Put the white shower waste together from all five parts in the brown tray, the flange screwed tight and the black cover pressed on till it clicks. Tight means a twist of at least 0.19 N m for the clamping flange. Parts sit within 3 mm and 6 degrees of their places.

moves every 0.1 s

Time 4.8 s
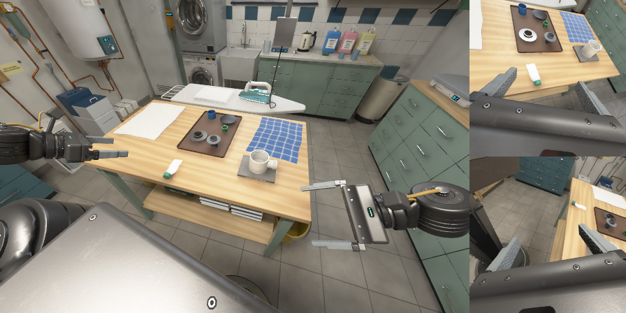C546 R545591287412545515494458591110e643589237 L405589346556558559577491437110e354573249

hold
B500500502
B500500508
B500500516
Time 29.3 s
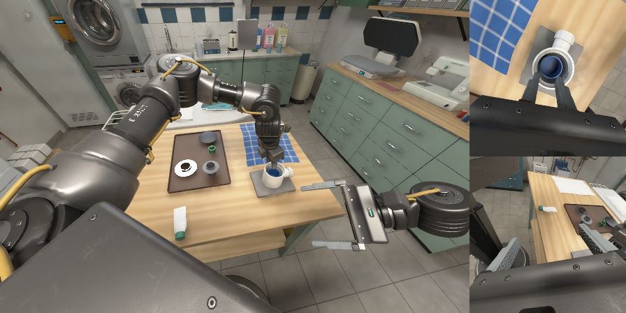C546 R545591287412545515494458591110e642589237 L539623356524597510539500408036e467539353

L444493509502496494500
L441499509502496494508
L442501509503496494500
L442501508503496494507
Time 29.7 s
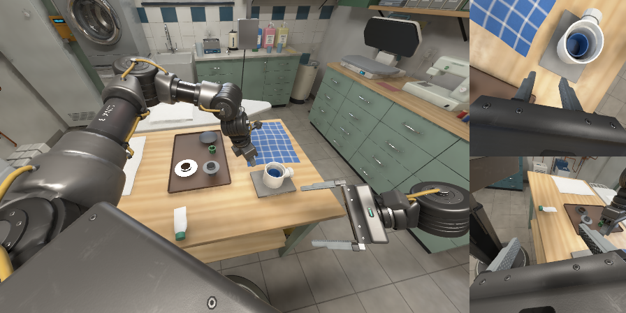C546 R545591287412545515494458591110e643589236 L516622360531594515544500410050e440540355

L442501508503496494500e429508489
L441502509503497494511e428508483
L442503509503497494500
L443506509503496494500
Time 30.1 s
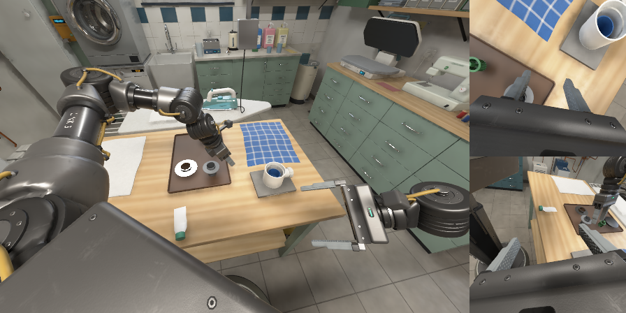C546 R545591287412545515494458591110e643589236 L494623363538590521548500412062e411544349

L446511508503496494500
L453514507503496495500
L464515506502497496500
L478511504
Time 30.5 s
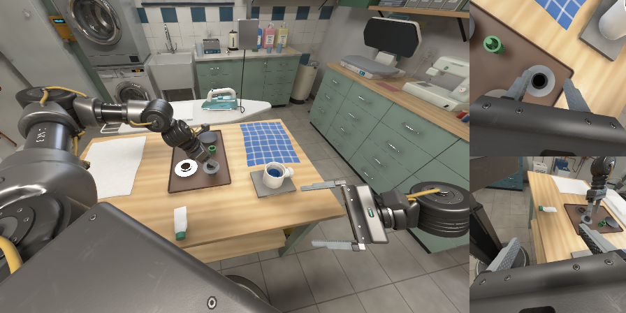C546 R545591287412546515494458591110e643589237 L477628366543587526552500415062e390551338

L490506502501500499500
L498501500501500500500
hold
hold
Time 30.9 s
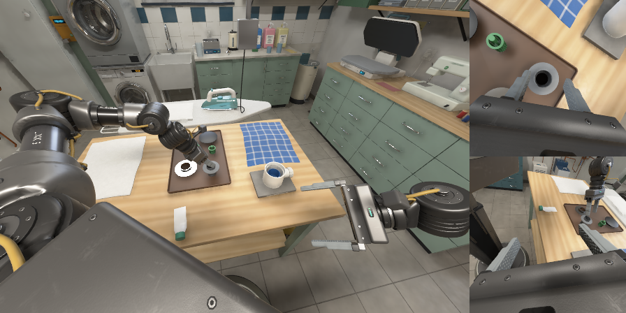C546 R545591287412545515494458591110e642589237 L475629366543586527552500415062e387552336

L502507504
L504515507
L504523507
L503524505
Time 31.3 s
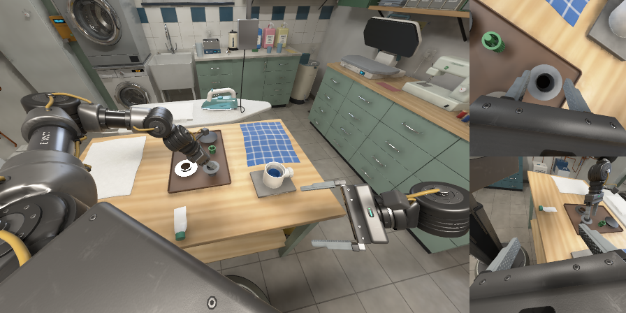C546 R545591287412546515494458591110e642589237 L476635368543586526552500415062e389554337

L501519502e504506503
L499511500e502503501
L499505499e500499501
hold
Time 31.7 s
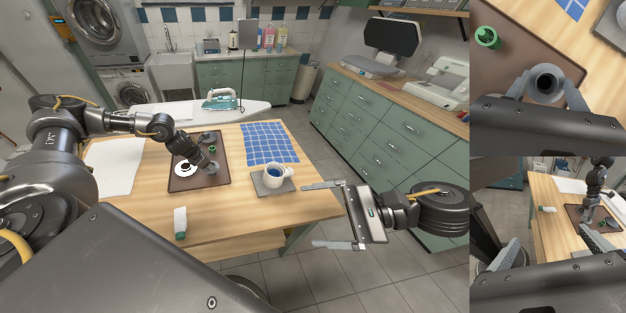C546 R545591287412546515494458591110e643589237 L476639369543586527552500415062e390555338

hold
L501500500499500500488
L500500500
L500500500500500500500
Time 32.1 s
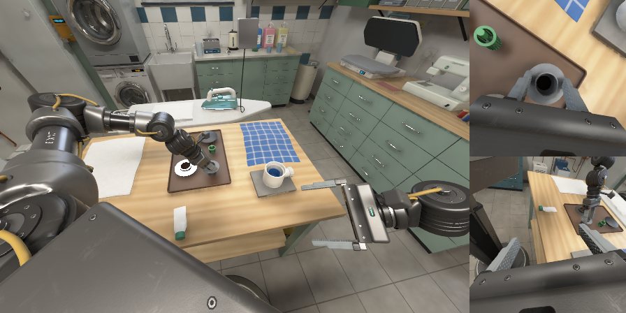C546 R545590287412545515494458591110e643588237 L476639369543586526552499415051e390555338

hold
hold
hold
L500499500500500500482
hold
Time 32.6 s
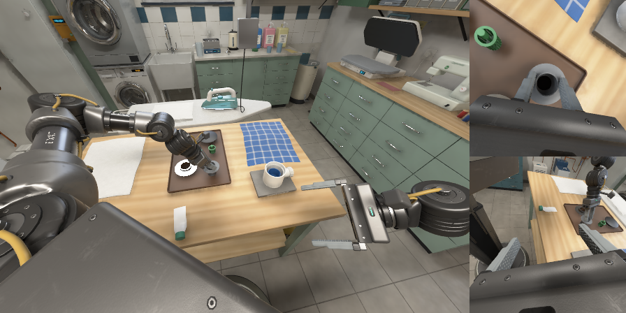C546 R545590287412545515494458591110e643589237 L476639369543586526552500415042e390555338

hold
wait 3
L500495500
L500487500
L500475499
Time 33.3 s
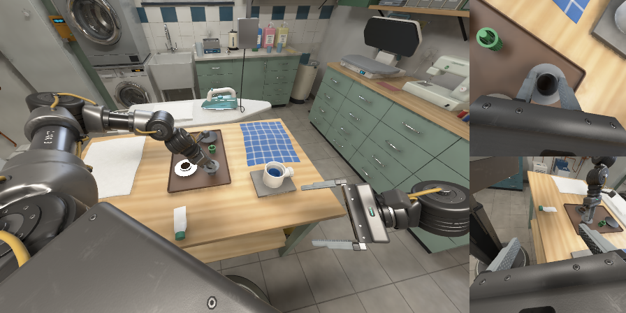C546 R545590287412545515494458591110e643589237 L476637369543586526552500415041e390554338

L501463499
L505460499
L511466498
L513479498
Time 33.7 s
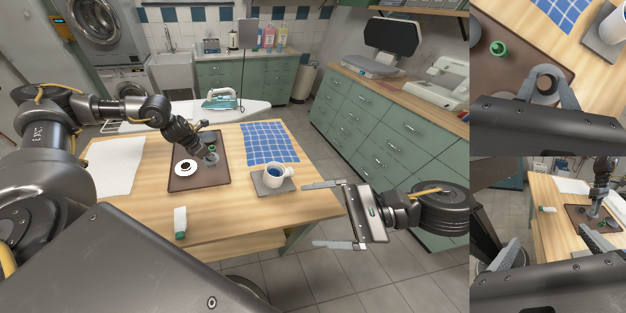C546 R545590287412545515494458591110e643589237 L478623369543586526552500415041e390548338

L508491499
hold
hold
hold
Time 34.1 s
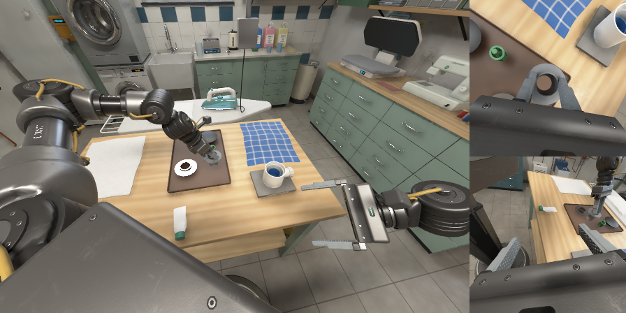C546 R545590287412545515494458591110e643589237 L480621368543586526552500415041e391547339

hold
L513493498500501500500
L527486495500502500500
L542480492500504500500
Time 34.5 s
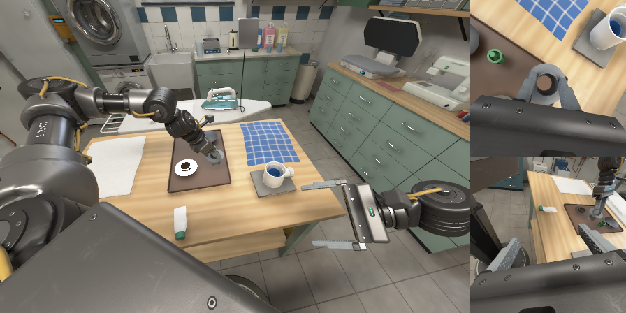C546 R545590287412546515494458591110e643589237 L485618367544586526551500414041e395546341

L551479490500505500500e545481523
L557481490500505500500e552480523
L559485489500505500500
L559491489500505500500
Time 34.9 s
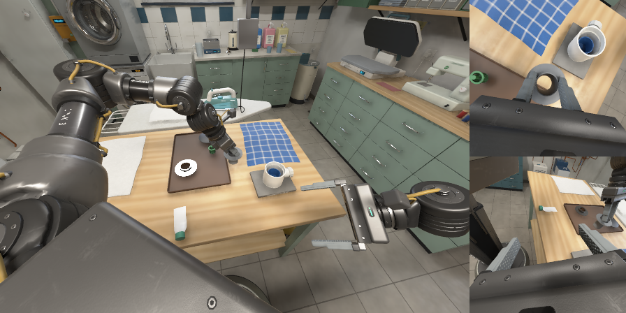C546 R545591287412546515494458591110e642589237 L506611363545586523545500411041e414539350

L559495489500505500500
L559499489500505500500
L558501489500505499500e556498508
L548501490501504499500e547497504
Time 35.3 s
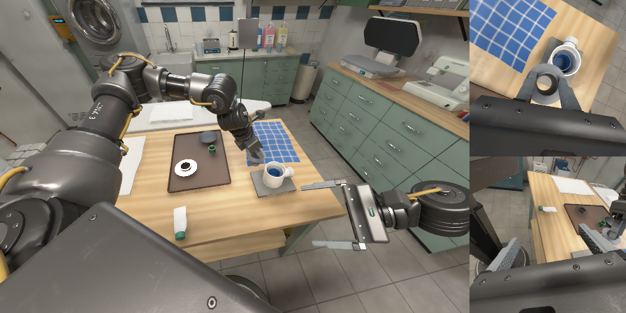C546 R545590287412546515494458591110e643588237 L526610360546587520540500408041e438537354

L535501493501503500500
L518500496
hold
L500500500
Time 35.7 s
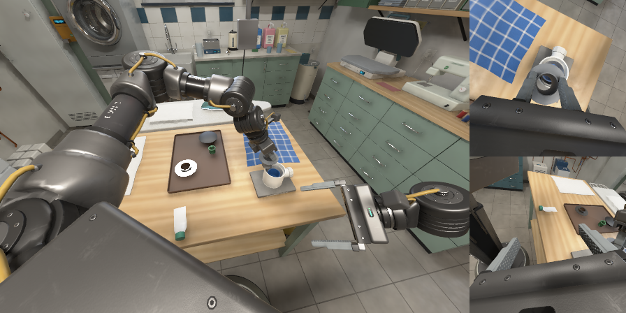C546 R545591287412545515494458591110e642589237 L538611357547587518537500407041e447537355

L499500500
hold
hold
L509500498
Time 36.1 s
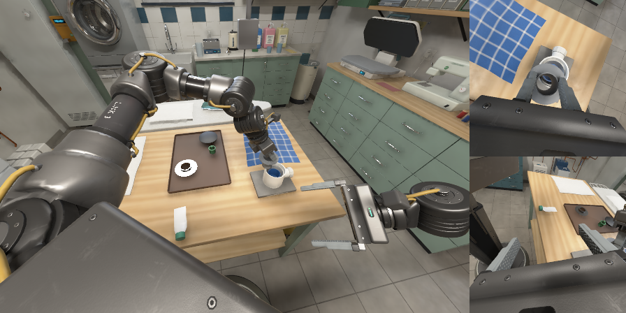C546 R545591287412545515494458591110e642589237 L539611357547586519537500407041e447537355

L519503497
L525513496
L524525496
L515533497
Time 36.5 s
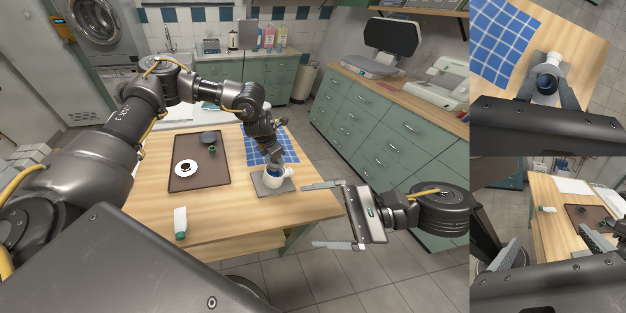C546 R545591287412545515494458591110e642589237 L547616356547587518537500407041e456540355

L506535499
L500529500500501499500
L499521500
L499514499
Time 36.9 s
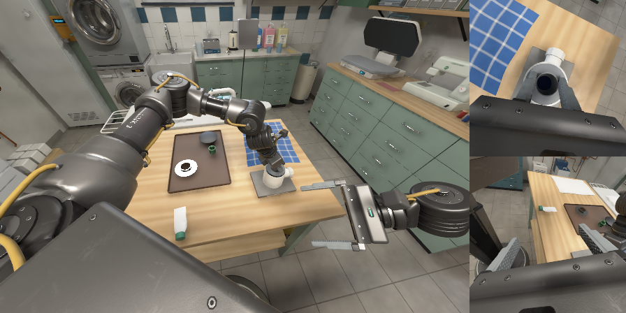C546 R545591287412546515494458591110e643589236 L549628355547586518536500407041e458549355

L500511499
L500508500
L500506500
hold
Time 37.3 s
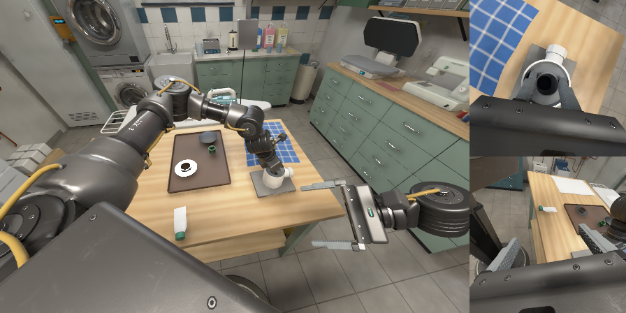C546 R545591287412545515494458591110e642589237 L548631355547586518536500407041e458552355

hold
hold
hold
L500501500500500500514
L500501500500500500506
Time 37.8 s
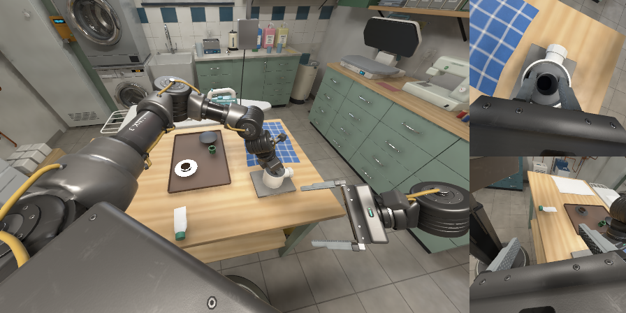C546 R545591287412545515494458591110e642589237 L548632355547586518536500407041e458552355

hold
hold
hold
L500499500
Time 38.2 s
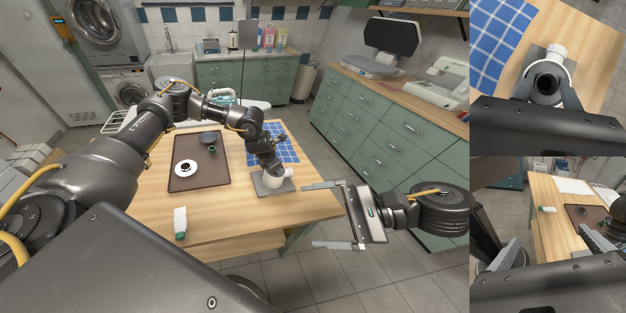C546 R545591287412545515494458591110e642589237 L548632355547586518536500407047e458552355

L500492500500499500500
L499481500499498501500
L489473502496494502500e494477500
L470475504492489503500e479477501
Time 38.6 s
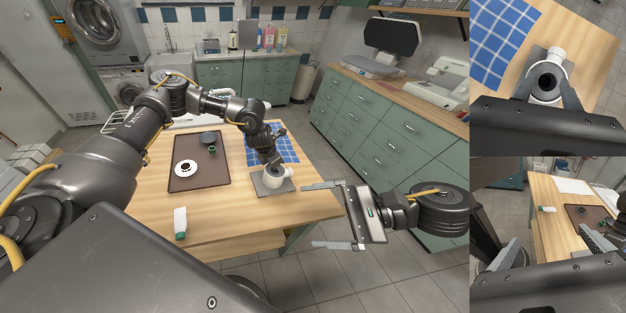C546 R545592287412545515494458591110e642589237 L545625356545588518541497409047e457548355

L453483508490486504507e466482501
L443495510490484505500e460490500
L440503511490484505500e458496499
L440506510490484505500
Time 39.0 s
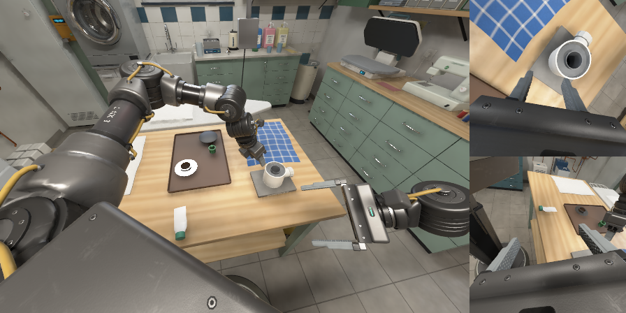C546 R545590287412546515494458591110e643589237 L527622359537592515557490419054e443542355

L440507510490483505506
L439507509491483506500
L439506510492483506500
L439505511492483506500
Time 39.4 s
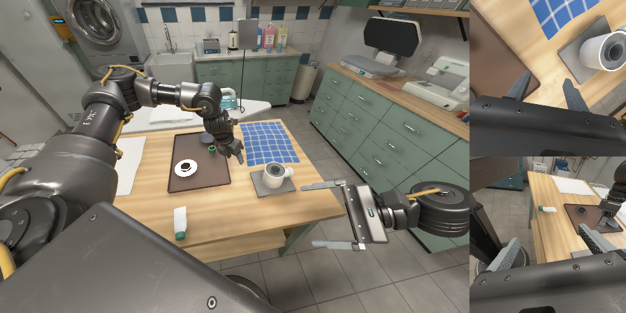C546 R545591287412545515494458591110e642589237 L500625364527596510577485438060e425543353

L440505511492483506507e462497489
L440505510493483507500
L441505510494483507507
L441505510494483507500
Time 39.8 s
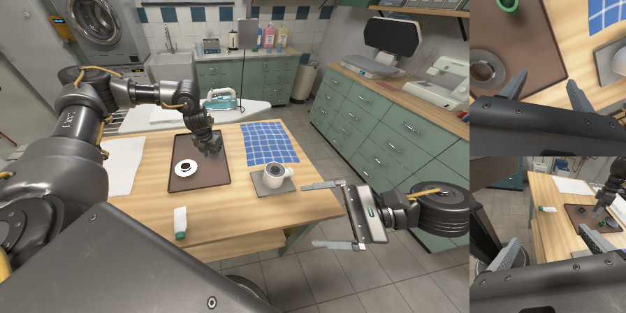C546 R545591287412545515494458591110e642589237 L477627368517598506590487459074e411543349

L440506510494482507500
L440508510495482507500e475498487
L442511510496483507500e479496488
L444514510496483507500e481498489
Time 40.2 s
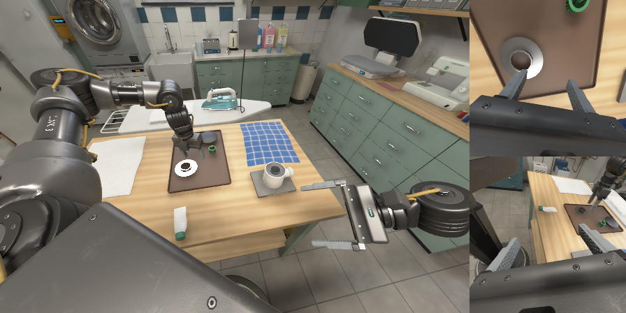C546 R545591287412545515494458591110e643589237 L454630372507600502598494482074e400543344

L452516508497485507500
L463515506498488505500
L477511503499493504500
hold
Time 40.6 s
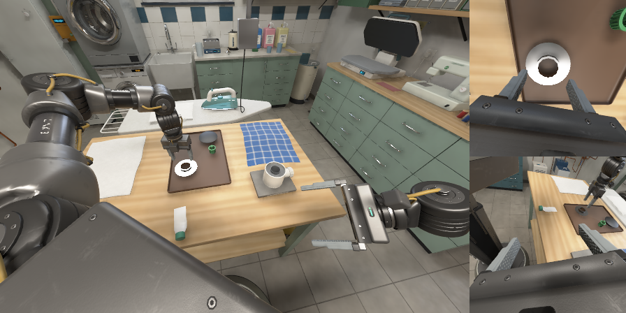C546 R545591287412546515494458591110e643589237 L441635374500600500600500497074e395545341

L498501500500499501500
L501500500
hold
L501502500
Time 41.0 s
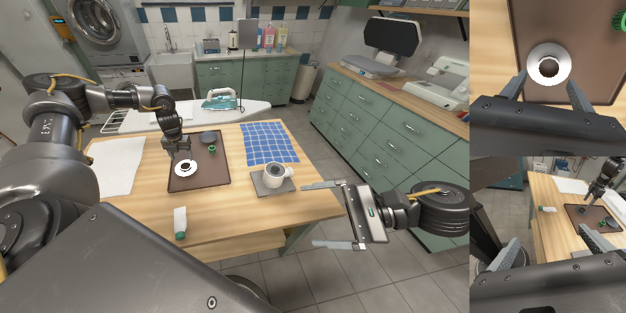C546 R545591287412545515494458591110e642589237 L440636374500600500600500498074e395545341

L501511501500503500500
L502521501500506500500
L502529501500506500500
L502531501
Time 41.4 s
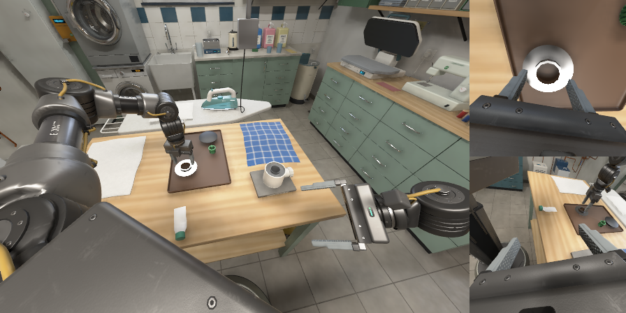C546 R545591287412545515494458591110e642589237 L441644375500600500600500491074e397548342

L501525500
L500516500
hold
hold
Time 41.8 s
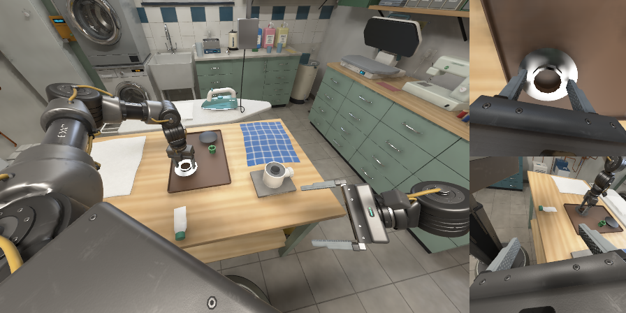C546 R545591287412546515494458591110e643589237 L441650375500600500600500491074e398551343

hold
L500500500500501500491
hold
hold
hold
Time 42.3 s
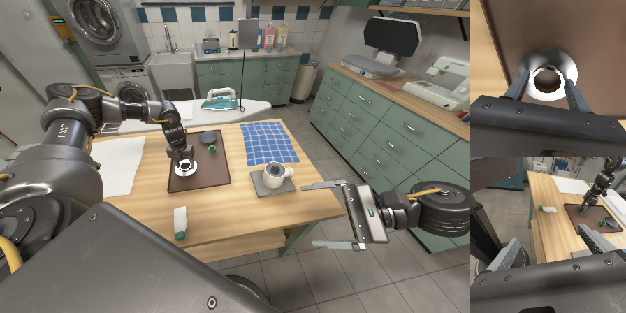C546 R545591287412545515494458591110e643589237 L441650375500600500600500490065e398551343

L500499499500500500479
hold
L500500500
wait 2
L500499500
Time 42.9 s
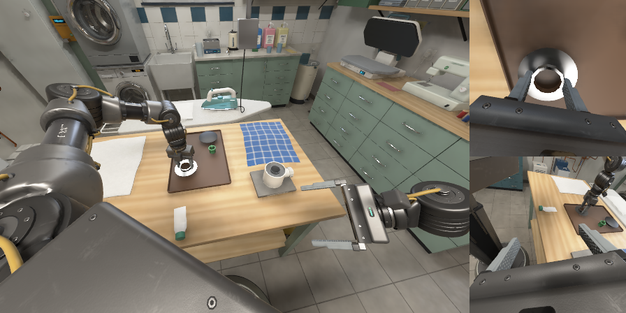C546 R545591287412545515494458591110e643589237 L441650375500600500600500490056e398552343

L500494500
L500487500
L501475500
L502462499e494481496
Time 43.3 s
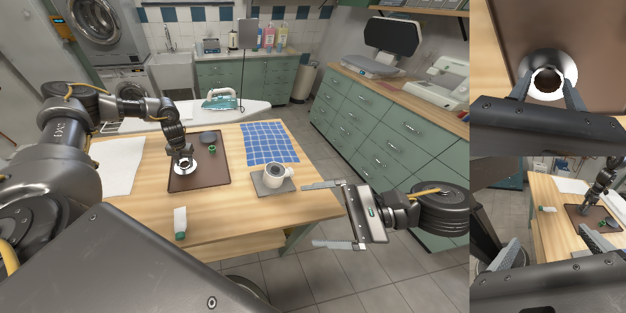C546 R545591287412545515494458591110e643589237 L441645375500600500600500490056e397549343

L506459499e499479498
L511466498e502481500
L512480497
L508490498
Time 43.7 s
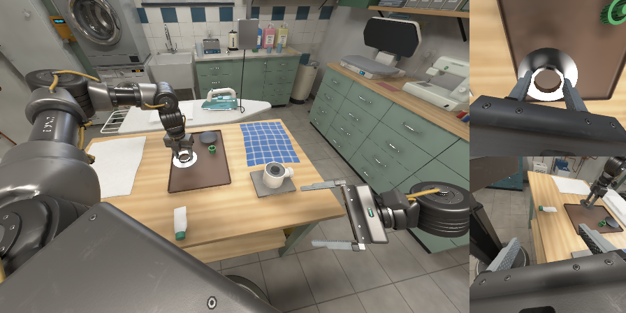C546 R545591287412545515494458591110e642589237 L444633374500600500600500490056e397543343

hold
hold
L499500500
hold
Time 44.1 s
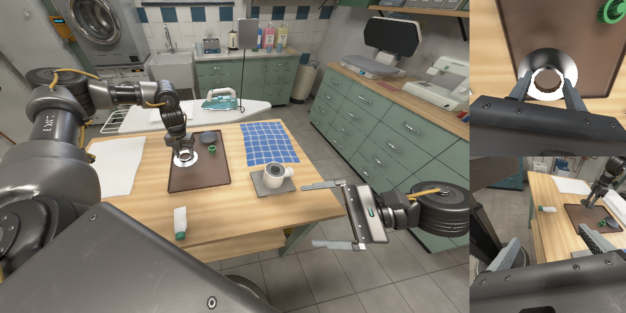C546 R545591287412546515494458591110e643589237 L445632374500600500600500490056e398542343

hold
L511497499500495500500
L522493498500490500500e516493508
L534489497500485500500e526487512
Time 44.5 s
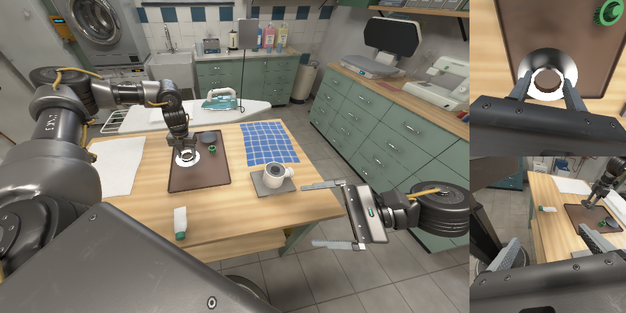C546 R545591287412546515494458591110e643589237 L449631374500600500600500497056e401542344

L542486496500482500500e531485513
L547485495500480500500e535482513
L547486495500480500500e538482512
L546486496500480500500e539485511
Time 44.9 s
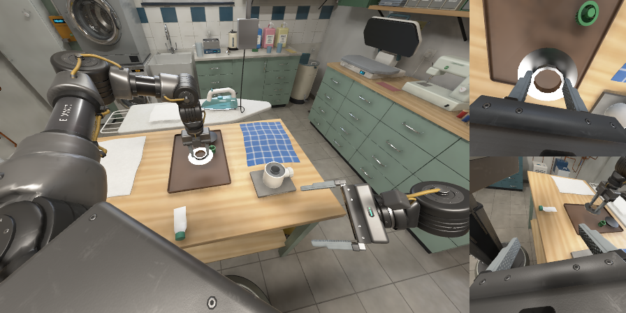C546 R545591287412545515494458591110e642589237 L464626372500600500598500519056e414535349

L546487496500480500500e539491510
L547489496500480500500e540493509
L547491495500480500500e543488506
L548493496500480500500e544487504
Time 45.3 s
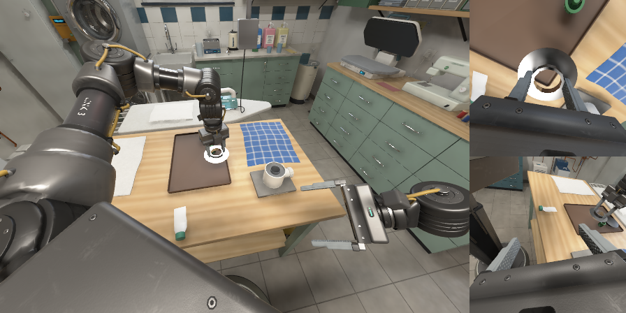C546 R545591287412546515494458591110e643589237 L484621370500600500588500548056e431531352

L548494495500480500500
L548496496500479500500
L548498496500479499500
L547500496500480499500
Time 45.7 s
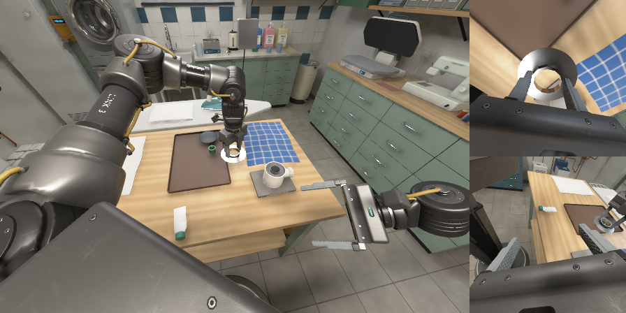C546 R545591287412545515494458591110e642589237 L501620369500600500573501568056e448530353

L548500495500480500500e546499496
L548501495500480500500e549496493
L549500496501480500500e548499491
L548500495501480500500e546505490
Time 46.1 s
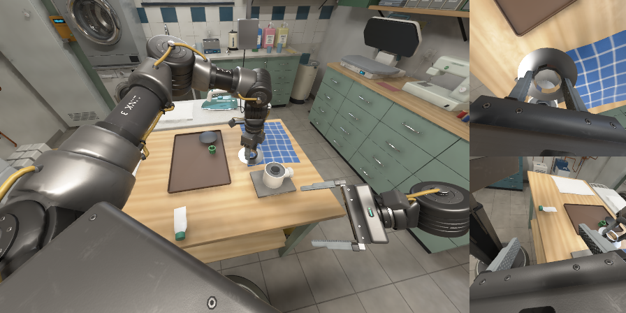C546 R545591287412545515494458591110e642589237 L522620367500600500549501587056e467530351

L548501495501480500500e547509488
L547501496500480500500e546508485
L546501496500480500500e547505481
L539500496500484499500e539502482
